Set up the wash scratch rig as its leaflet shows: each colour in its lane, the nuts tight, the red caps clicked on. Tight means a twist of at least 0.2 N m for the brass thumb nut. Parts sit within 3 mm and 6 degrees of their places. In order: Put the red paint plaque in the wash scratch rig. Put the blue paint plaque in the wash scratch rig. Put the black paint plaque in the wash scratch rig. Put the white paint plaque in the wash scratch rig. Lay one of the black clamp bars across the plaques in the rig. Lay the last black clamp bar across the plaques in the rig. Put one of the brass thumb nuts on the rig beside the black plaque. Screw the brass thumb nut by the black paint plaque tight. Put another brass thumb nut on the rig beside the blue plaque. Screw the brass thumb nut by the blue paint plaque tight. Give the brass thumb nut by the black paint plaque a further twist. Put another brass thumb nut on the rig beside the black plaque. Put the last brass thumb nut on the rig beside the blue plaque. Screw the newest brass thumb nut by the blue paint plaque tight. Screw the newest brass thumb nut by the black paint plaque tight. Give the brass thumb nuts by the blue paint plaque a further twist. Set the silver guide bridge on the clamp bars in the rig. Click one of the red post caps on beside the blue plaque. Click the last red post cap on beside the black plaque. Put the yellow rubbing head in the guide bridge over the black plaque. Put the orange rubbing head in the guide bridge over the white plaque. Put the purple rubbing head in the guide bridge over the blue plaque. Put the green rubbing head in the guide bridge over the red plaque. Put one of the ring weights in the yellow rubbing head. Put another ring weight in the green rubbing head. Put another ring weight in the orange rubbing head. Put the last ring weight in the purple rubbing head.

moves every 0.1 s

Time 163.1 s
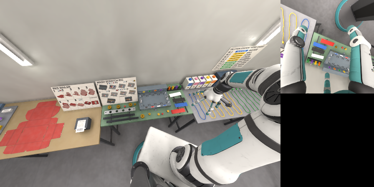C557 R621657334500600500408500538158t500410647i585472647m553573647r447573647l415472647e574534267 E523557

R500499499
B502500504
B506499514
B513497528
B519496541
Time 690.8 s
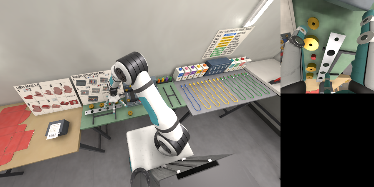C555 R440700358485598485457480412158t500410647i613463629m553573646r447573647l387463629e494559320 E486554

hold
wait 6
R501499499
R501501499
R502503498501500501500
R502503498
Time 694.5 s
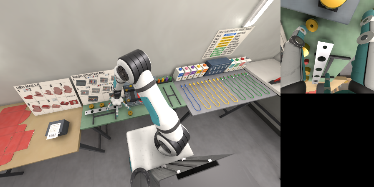C555 R447702353485598486457481412158t500410647i613463629m553573646r447573647l387463629e497557319 E486554

R504501504
R505501503
R507500502
R508499501
R505498499
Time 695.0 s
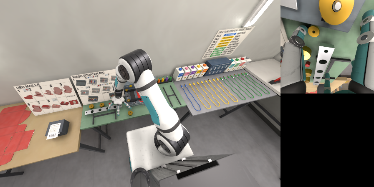C555 R450702355484598486456481412158t500410647i613463629m553573646r447573647l387463629e498557321 E486554

R503498497
R502499495
R502499494
R502499492
R503500490
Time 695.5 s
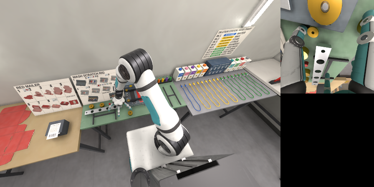C555 R450702353484598486456481412158t500410646i613463629m553573646r447573647l387463629e498556319 E486554

R503500489
R503500489
R503500490
R503500491
R502499491
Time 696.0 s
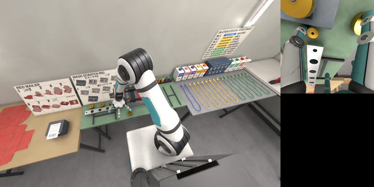C555 R451703348485598486456481412158t500410646i613463629m553573646r447573647l387463629e498554317 E486554

R502498492
R501498494
R501499496
hold
hold
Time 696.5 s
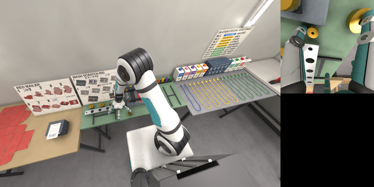C555 R452702345485598486456481412158t500410646i613463629m553573646r447573647l387463629e498554316 E486554

R501499499
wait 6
R502498497499499500500
R502496495
R503497494
R503498493
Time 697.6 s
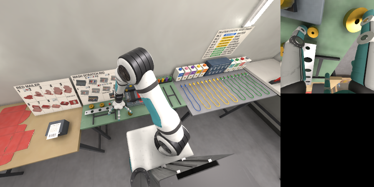C555 R452702343485598485457480412158t500410646i613463629m553573646r447573647l387463629e499553315 E486554

R503498491
R502498490
R502499489
R502499488
R502499488
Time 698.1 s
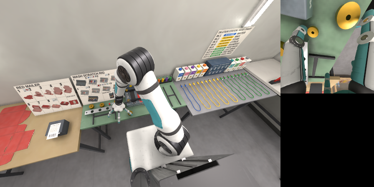C555 R453701338485598485457480412158t500410646i613463629m553573646r447573647l387463629e499551313 E486554

R502500489
R501500489
R501499489
R501499491
R501499492
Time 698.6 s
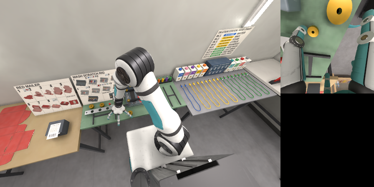C555 R453702333485598485457480412158t500410646i613463629m553573646r447573647l387463629e498550311 E486554

R502499494
R502498495
hold
hold
hold
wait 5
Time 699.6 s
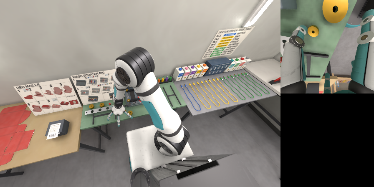C555 R453701331485598485457480412158t500410646i613463629m553573646r447573647l387463629e498550310 E486554

R501496500
R501493500
R501489499
R502487499
R502491499
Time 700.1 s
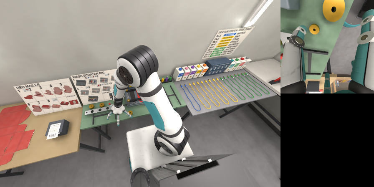C555 R453697331485598485457480412158t500410646i613463629m553573646r447573647l387463629e501547308 E486554

hold
hold
R501492500t500502500m499498500r501498500
R501485500t500506500m497495500r503496500
R502484501500502499500t500509500m495493500r505493500
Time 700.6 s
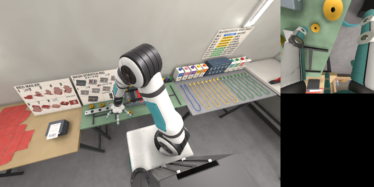C555 R453693332485598485457480412157t500414647i613463629m551570647r449570647l387463629e503545306 E486554

R503488502501504499500t500511500m494492500r506492500
R503492503502505499500t500510500m494492500r506491500
R504495503502506499500t500508500m494491500r506491500
R505497504501507499500t500506500m493491500r506491500
R505497505502508499500t500505500m493491500r507491500
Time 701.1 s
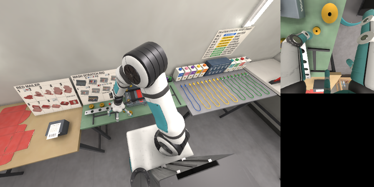C555 R455690334486598489447483417126t500428647i613463629m541557647r459557647l387463629e506543304 E486554

R505497505502508499500t500505500m493491500r507491500
R505498504502508499500t500506500m493491500r507491500
R505499505502508499500t500508500m493491500r507491500
R505499505502507499500t500508500m493490500r507491500
R506498504502507499500t500509500m493490500r507491500
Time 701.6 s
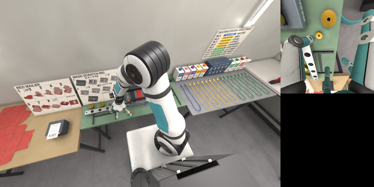C555 R457689337486599495435487425097t500438647i613463629m531543647r469544647l387463629e507542303 E486554

R506498504502507499500t500508500m493490500r507490500
R505498504502508499500t500508500m493490500r507490500
R504498505502508499500t500509500m493490500r507490500
R504498504502507498500t500510500m493490500r507490500
R505498503502507498500t500511500m493490500r507490500
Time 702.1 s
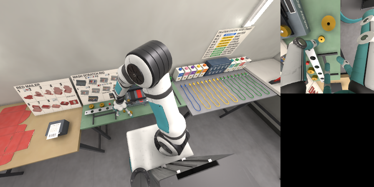C555 R459689340489599500425492435065t500452647i613463629m521529647r479530647l387463629e508541302 E486554

R505499504502508499500t500511500m493490500r507490500
R505499504502508499500t500511500m495493500
R504500504502508499500t500511500m496495500r504495500
R504500504502507499500t500511500m497496500r503496500
R506504506501505499500t500512500
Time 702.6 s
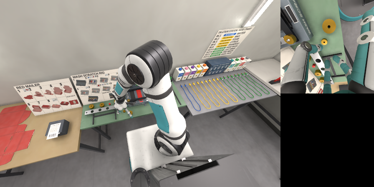C555 R461689343491599505416495446038t500469647i613463629m514520647r485520647l387463629e508541302 E486554

R507508507t500502499m498497499r502497499
R507512507500501500500t500504498i497501502m497496498r503495498l502501502
R506515505t500502500i500501500m500500499r500500499l499500500
R504517502t500502500m500500499r500499499
R502517500t500504498i499500501m498497498r502498498l502501502
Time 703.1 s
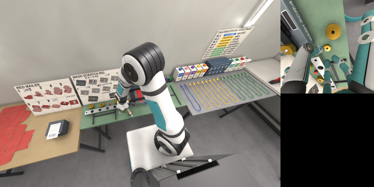C555 R463697345491600505415495447030t500474646i612464629m513518646r487518646l387463629e505545308 E486554

R501514500501500500500t500508496i496501504m496494497r505494497l506502505
R501511500t500509496i494501505m495493497r505493497l508502506
R501507499t500506498i494502505r503495498l507502506
R501504499i494502505m498498499l504501503
Rt500494505i506498495m505507504r495507504l491497492
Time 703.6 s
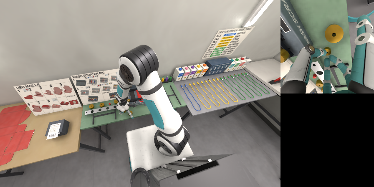C555 R463702345492599506415496447014t500483642i605466636m508511643r492511643l399467639e501548311 E486554

Rm506508504
R501499499t500495503r495507503l490497492
Rl494498495
hold
Rl499500499
hold
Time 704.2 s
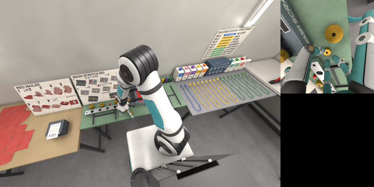C555 R463702345492599506415496447030t500477646i613463629m514519646r486519646l387463629e501548311 E486554

hold
Rl498499498
Rl497499497
R502501500
R503502501501501501500l499500499
R503503500l499500499
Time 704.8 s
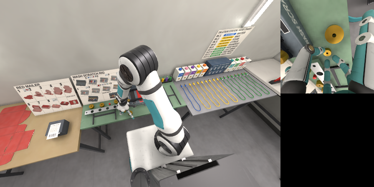C555 R464703346491599506415496448030t500477646i613463629m514519646r486519646l388464630e501549311 E486554

R502502499
R501502499
R501503500
R501503499
R501503499
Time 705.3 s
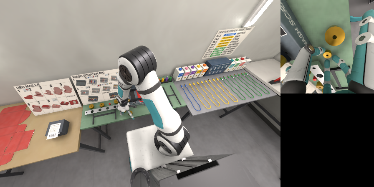C555 R464705346491599507415496448030t500477646i613463629m514519646r486519646l389464631e500550312 E486554

R501503499
R501503500
R501502500
R501502500
R501499500t500499501
hold
